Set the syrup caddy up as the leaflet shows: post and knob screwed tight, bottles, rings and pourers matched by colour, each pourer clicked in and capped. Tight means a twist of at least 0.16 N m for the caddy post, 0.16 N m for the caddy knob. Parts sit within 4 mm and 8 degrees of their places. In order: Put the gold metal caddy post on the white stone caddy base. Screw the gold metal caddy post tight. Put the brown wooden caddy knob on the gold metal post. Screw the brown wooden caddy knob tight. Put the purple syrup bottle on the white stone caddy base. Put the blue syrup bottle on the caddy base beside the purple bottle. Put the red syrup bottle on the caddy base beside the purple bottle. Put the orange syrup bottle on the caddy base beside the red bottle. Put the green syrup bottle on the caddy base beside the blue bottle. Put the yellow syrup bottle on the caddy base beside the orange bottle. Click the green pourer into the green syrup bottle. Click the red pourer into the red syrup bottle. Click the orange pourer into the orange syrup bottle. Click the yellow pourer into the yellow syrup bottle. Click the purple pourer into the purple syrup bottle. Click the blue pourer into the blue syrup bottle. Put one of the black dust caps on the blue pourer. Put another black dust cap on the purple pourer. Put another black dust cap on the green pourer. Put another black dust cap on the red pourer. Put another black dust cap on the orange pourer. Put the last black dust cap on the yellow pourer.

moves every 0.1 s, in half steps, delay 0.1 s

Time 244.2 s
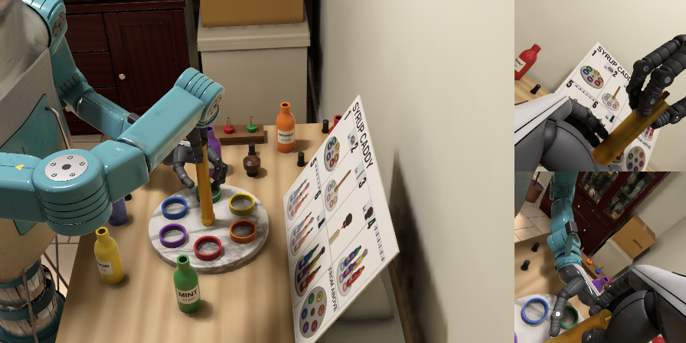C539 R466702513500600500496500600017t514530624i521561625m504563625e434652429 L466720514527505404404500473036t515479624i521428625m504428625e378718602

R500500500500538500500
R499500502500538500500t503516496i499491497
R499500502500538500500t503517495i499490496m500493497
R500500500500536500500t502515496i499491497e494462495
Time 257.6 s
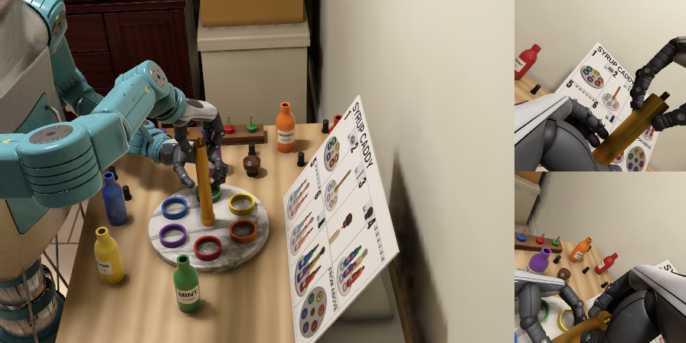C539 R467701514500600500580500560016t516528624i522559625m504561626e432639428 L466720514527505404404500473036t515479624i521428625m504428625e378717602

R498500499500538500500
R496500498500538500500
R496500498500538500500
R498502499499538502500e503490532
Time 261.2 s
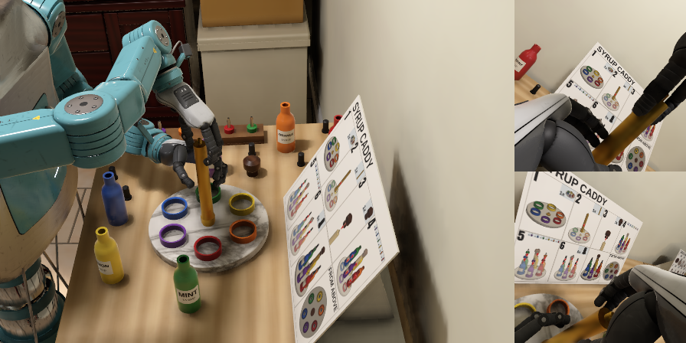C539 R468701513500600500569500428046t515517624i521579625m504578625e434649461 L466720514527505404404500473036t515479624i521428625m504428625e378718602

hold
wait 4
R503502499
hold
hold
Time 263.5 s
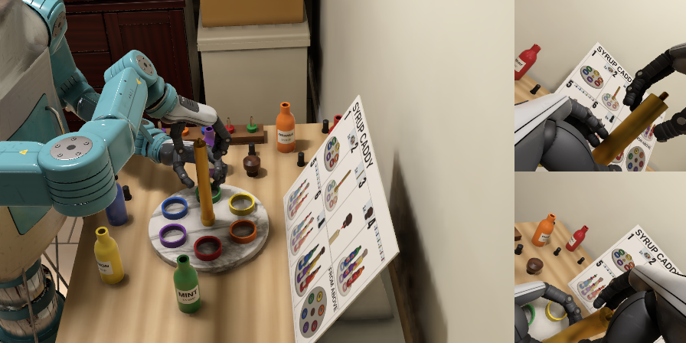C539 R467702514500600499596500529044t515517624i521576625m504576626e434650433 L466720514527505404404500473036t515479624i521428625m504428625e378718602

R503500499502408501500
R502500501502410501500
R502500501502410501500
R502500501502412501500
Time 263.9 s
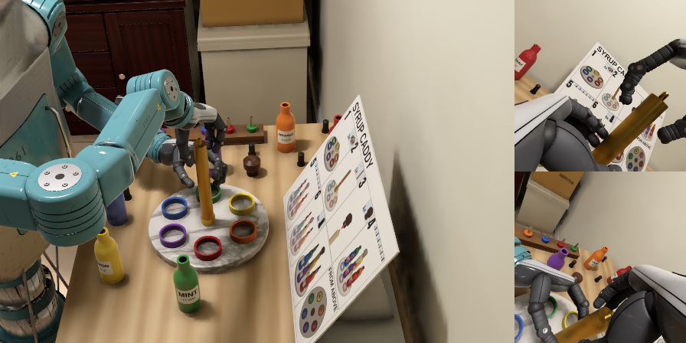C539 R467702514500600499556500583044t515517624i521576625m504576626e432653424 L466720514527505404404500473036t515479624i521428625m504428625e378718602

R502500501500410500500
R499502502500408500500e511520553
R499502502500406500500
R499500502500408500500e512494583
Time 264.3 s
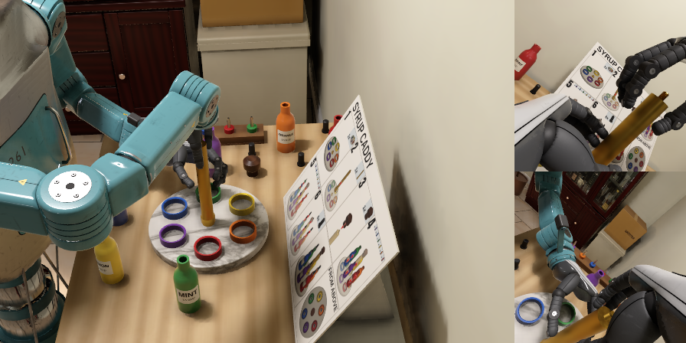C539 R467703514500600500494500600044t515517624i521576625m504576626e433659430 L466720514527505404404500473036t515479624i521428625m504428625e378717602

R500502500500424500500e510478578
R503498499501444498500t500502501i500498500m500497500
R499498497499468497500t500505501i500495500m500495500
R495500496498488499500t500505500i500495500m500495500
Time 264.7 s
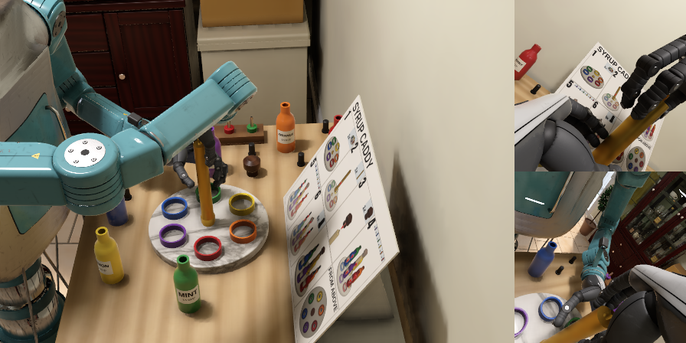C539 R467702513500600501443499582043t515518624i521576625m504576626e435657445 L466720514527505404404500473036t515479624i521428625m504428625e378717602

Rt500502500i500499500m500499500
Rt500507498i500495499m500497499
Rt500501500i500499500m500499500
Rt500506499i500495499m500497499
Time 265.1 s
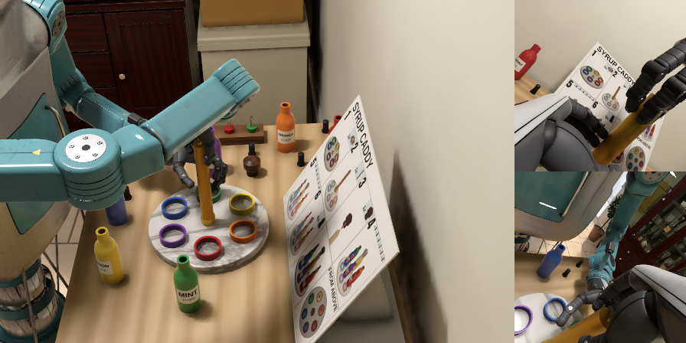C539 R466702513500600500438500579034t515522624i521572625m504572625e435657446 L466720514527505404404500473036t515479624i521428625m504428625e378717602

Rt500499500i500501500m500500501
Rt500502500i500496500m500496500
Rt500502501m500496501
Rm500494500
Rt500503500i500496500m500495500
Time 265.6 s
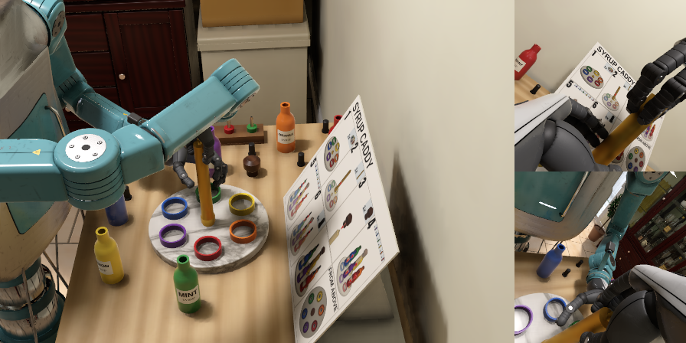C539 R466702513500600500438500579025t516527624i521566625m504567626e435657446 L466720514527505404404500473036t515479624i521428625m504428625e378717602

Rt499505500m500494500
Ri500496501m500494500
Rt500502499i500499500m500499499
Rt501509497i500495498m500497498
Rt502517494i499491496m501495497
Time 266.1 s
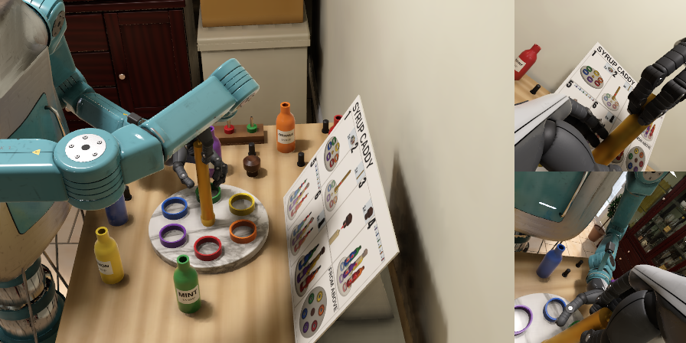C539 R466702513500600500438500579020t515528625i521564626m504562626e435656446 L466720514527505404404500473036t515479624i521428625m504428625e378717602

Rt502520494i499489496m501493497
Rt501517495i499490497
Rt501513497i500493498m500494498
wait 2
R500498500500508500500
R500498500500516500500
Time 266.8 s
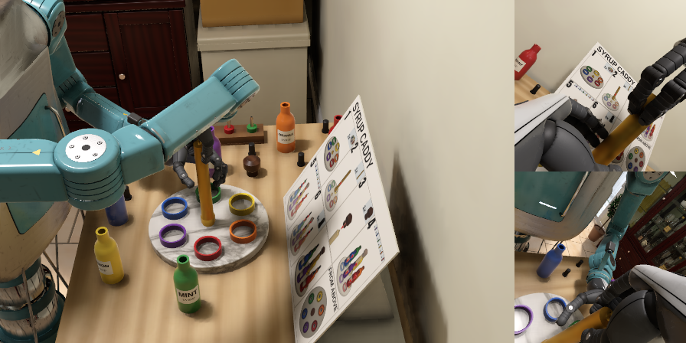C539 R466703513500600500439500579017t516530624i521563625m504562625e435657446 L466720514527505404404500473036t515479624i521428625m504428625e378717602

R497500501500524500500e499494469
R497500501500530500500
R499500502500534500500
R499500502502534501500
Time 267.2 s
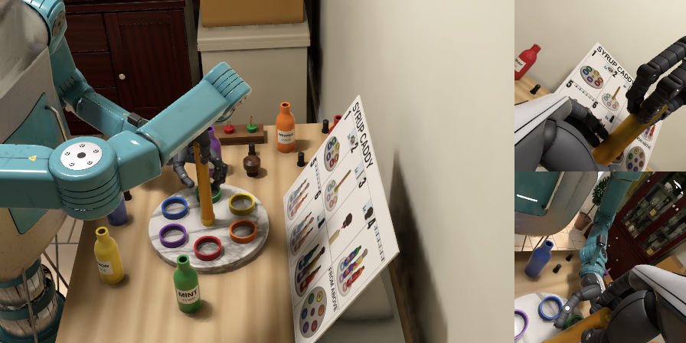C539 R466703513500600500455501589017t515530624i521562625m504562626e435656440 L466720514527505404404500473036t515479624i521428625m504428625e378717602

R500500500502534501500
R500500500500534500500
R499498502500534500500e495484469
R499498502500534500500
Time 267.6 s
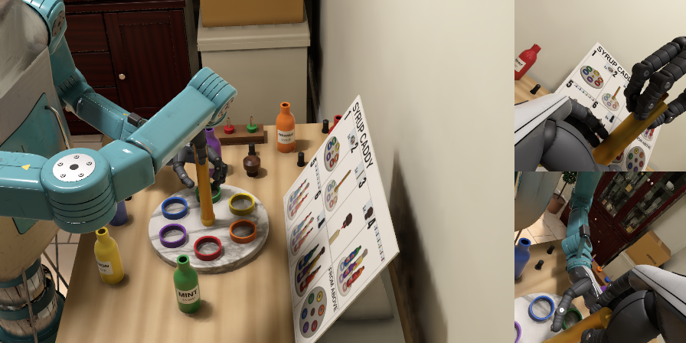C539 R466703513500600500479500598017t515530624i521562625m504562626e434655433 L466720514527505404404500473036t515479624i521428625m504428625e378717602

R499500502500534500500
R499500502502534501500t502515496i499492498
R499500502502534501500
R501500503500536500500t502516495
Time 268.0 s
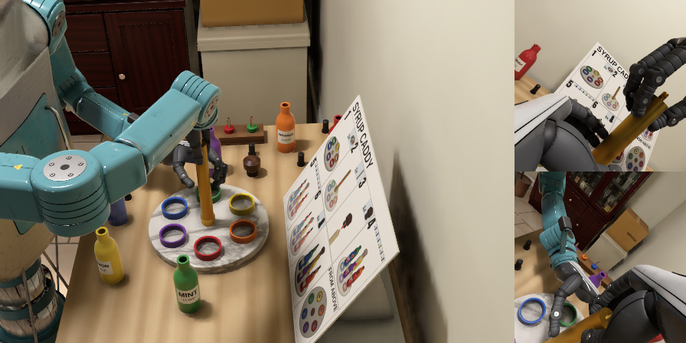C539 R466703513500600500504500600017t515529624i521562625m504562625e433652428 L466720514527505404404500473036t515479624i521428625m504428625e378717602

R499500502500534500500t502517494i499491497m501494497e494466489
R499498502500534500500
R499498502500528500500t503519493i500490496m500493497
R499498502500520500500t503516495i500492497m500494498
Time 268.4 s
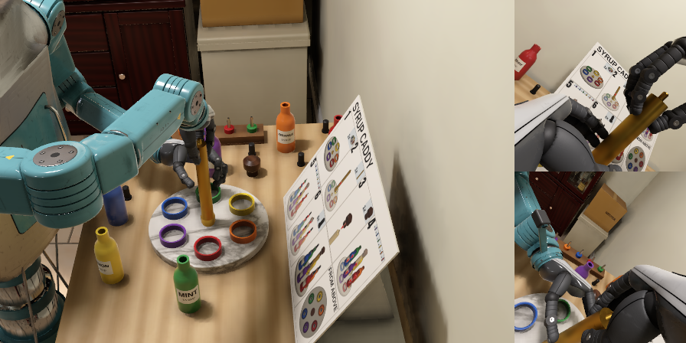C539 R467703514500600500528500596017t515529624i521562625m504562625e432645425 L466720514527505404404500473036t515479624i521428625m504428625e378717602

Rt503518494i500491497
R499498502t503519494m501493497
Ri499490497
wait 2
R499498502500508500500
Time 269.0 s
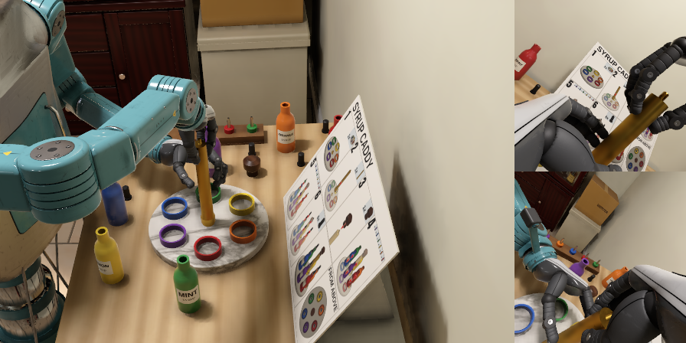C539 R467703514500600500534500594017t515530624i521562625m504562625e432643425 L466720514527505404404500473036t515479624i521428625m504428625e378717602

R499498502500516500500
R499498502500524500500
R499500502500532500500
R499500502500534500500e497466512
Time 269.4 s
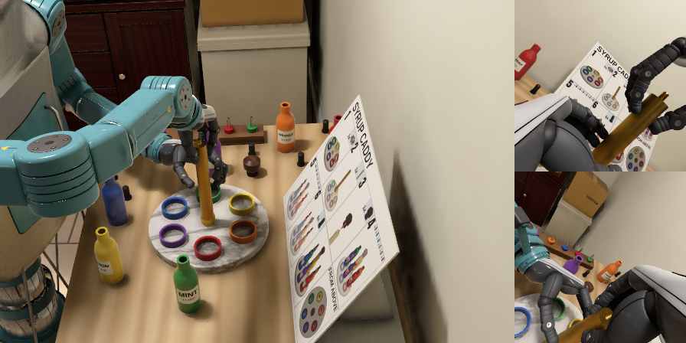C539 R467703514500600500546500589017t515530624i521562625m504562625e431641425 L466720514527505404404500473036t515479624i521428625m504428625e378717602

R499498502500534500500
R499498502500536500500
R499500502500536500500
R499500502500534500500
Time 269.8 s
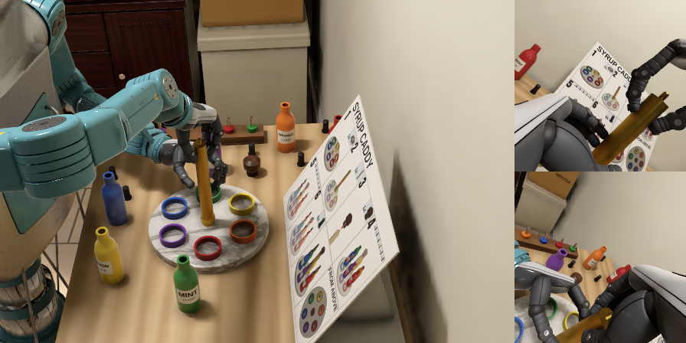C539 R467703514500600500567500574017t515530624i521562625m504562625e431635427 L466720514527505404404500473036t515479624i521428625m504428625e378717602

R499500502498534499500
R499500502498536499500
R501498503500536500500
R501498503500536500500t504519494e502490525
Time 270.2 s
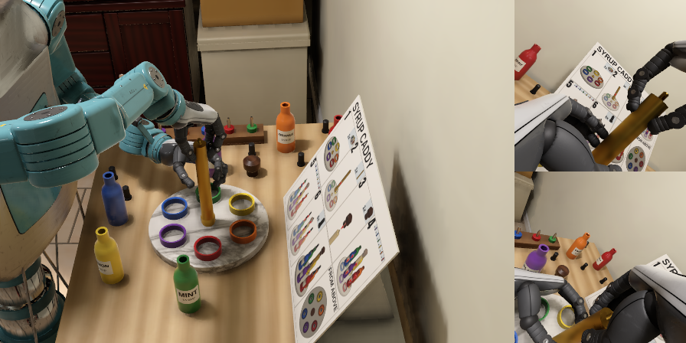C539 R467703514500600500584500555017t515530624i521562625m504562625e431633431 L466720514527505404404500473036t515479624i521428625m504428625e378717602

R499498502500534500500
R499500502498534499500
R501500503498534499500
R501498503500528500500
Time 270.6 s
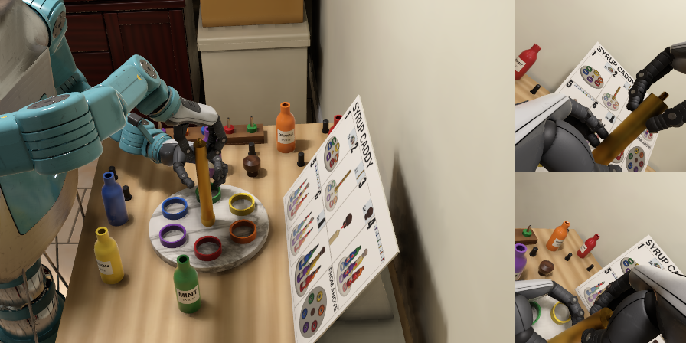C539 R468703514500600500595500532017t515530624i521562625m504562625e432632435 L466720514527505404404500473036t515479624i521428625m504428625e378718602

R501498503500520500500e504508515
R501500503500512500500
hold
hold
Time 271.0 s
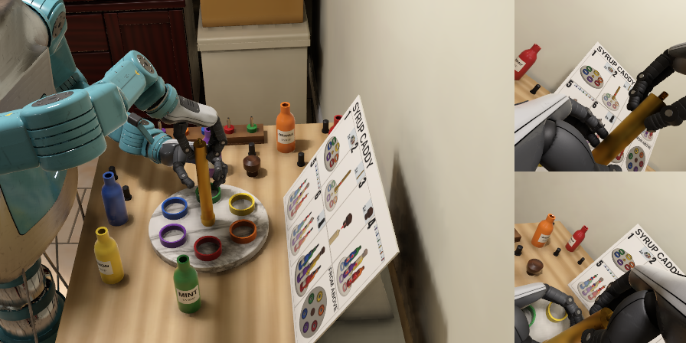C539 R468703514500600500598500520017t515530624i521562625m504562625e432633439 L466720514527505404404500473036t515479624i521428625m504428625e378718602

R501498503500508500500
R501498503500516500500e504516511
R500498504500524500500e509526515 Le497498497
R500498504500530500500e509532519
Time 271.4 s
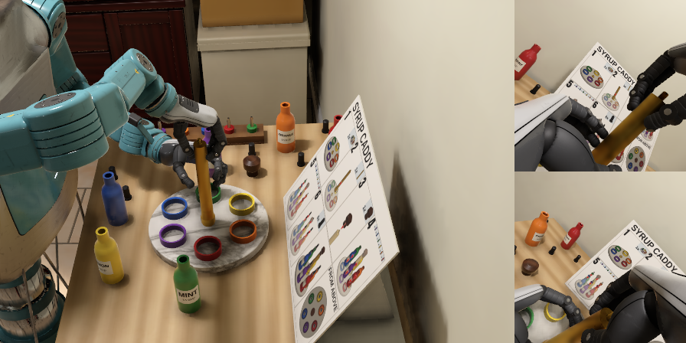C539 R468703514500600500599500512017t515530624i521562625m504562625e433634440 L466720514527505404404500473036t515479624i521428625m504428625e378718603

R500500504500534500500t505519494e508532526
R500500504500534500500e507536528
R502500505500534500500e507536528
R500500504500536500500e506538529 Le501502503
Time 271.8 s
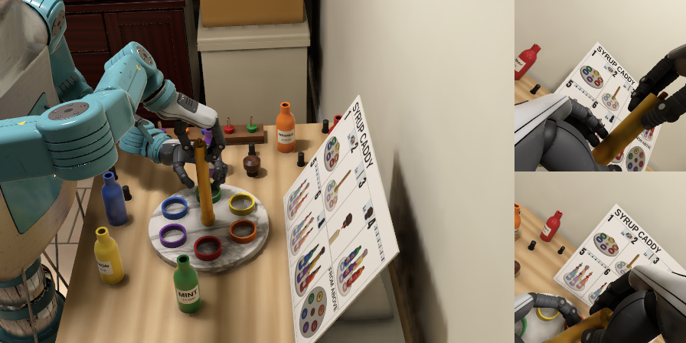C539 R468703514500600500599500485017t515530624i521562625m504562625e435643445 L466720513527505404404500473036t515479624i521428625m504428625e378717602

R500500504500536500500e504536530
R500500504498534499500
R500500504498534499500
R503500503500536500500
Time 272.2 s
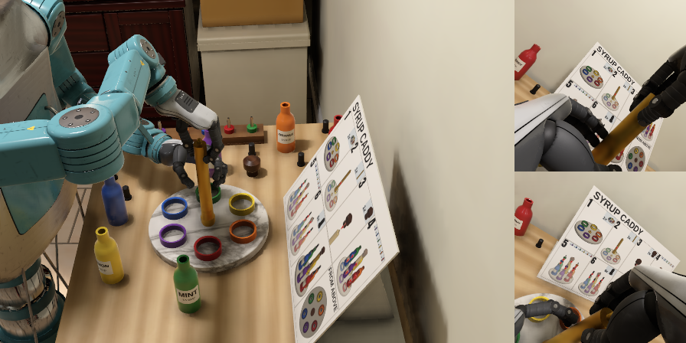C539 R468703514500600500593500464017t516530624i521562625m504562625e435647449 L466720513527505404404500473036t515479624i521428625m504428625e378717602

R503498503500536500500
R500498504500534500500e496498533
R501500503500534500500
R501498503500534500500
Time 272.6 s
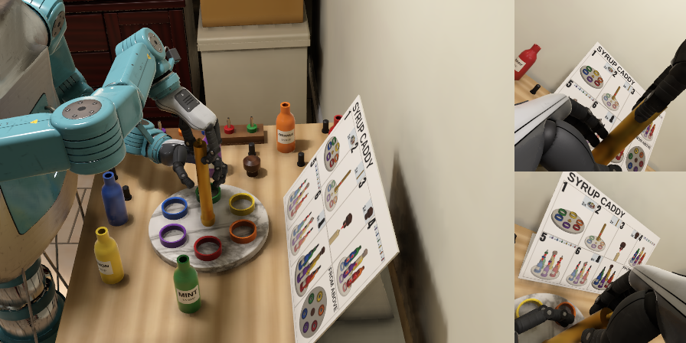C539 R468703513500600500581500442017t516530624i521562625m504562625e435648456 L466720513527505404404500473036t515479624i521428625m504428625e378717602

R501498503500528500500
R501498503500520500500
R501498503500512500500
hold
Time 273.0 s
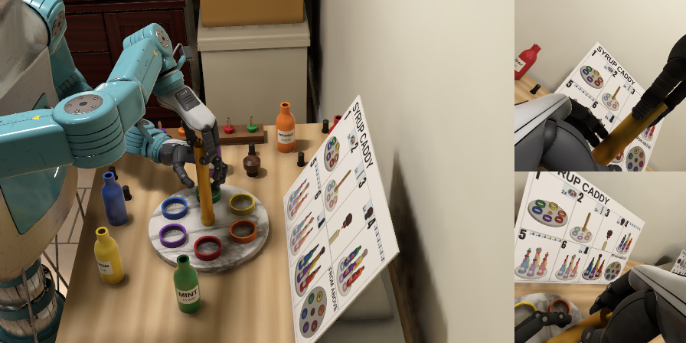C539 R468703513500600500569500428017t516530624i521562625m504562625e434649461 L466720514527505404404500473036t515479624i521428625m504428625e378717602

hold
Rt503514496i499492497m500494498
Rt501505499i500497499m500498499
Rt500499500i500501500m500501500
Rt500499500i500501500m500501500
Rt500498500i500502500m500502500
Rt500497500i500502500
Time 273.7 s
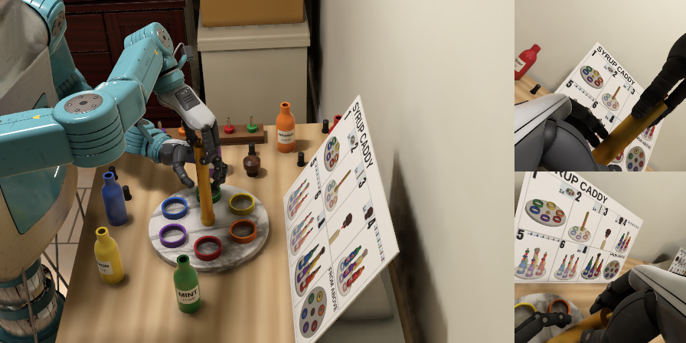C539 R468702513500600500569500427020t516529624i521564625m504564626e434649461 L466720514527505404404500473036t515479624i521428625m504428625e378717602

Rt500494500i500505500m501506499
Rt500489500i500511500m501513499
Rt500491500
Rm500506500
